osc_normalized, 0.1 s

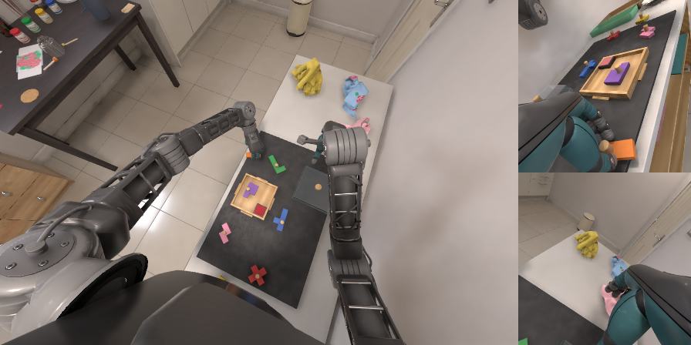R 527 -55 310, 0 0 -100, 100 0 0, 96, tips 15 -12 123, 21 106 124, 4 106 125, -13 107 122. L 517 196 40, -1 0 -100, 65 76 0, 18, tips 15 -29 124, 24 -62 125, 6 -62 126, -10 -41 66. Camera 207 21 824, 28 13 -95, 41 -91 0

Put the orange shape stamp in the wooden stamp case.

[0.000, 0.000, 0.000, 0.000, 0.000, 0.000, -1.00, 0.000, 0.000, 0.000, 0.000, 0.000, 0.000, 0.000, 0.000, 0.000, 0.000, 0.000, 0.000, 0.000, 0.000, 0.000, 0.000, 0.000, 0.000, 0.79, 0.000, 0.000, 0.000, 0.000, 0.009, 0.000, 0.000, 0.000, 0.000, 0.000, 0.000, 0.000]
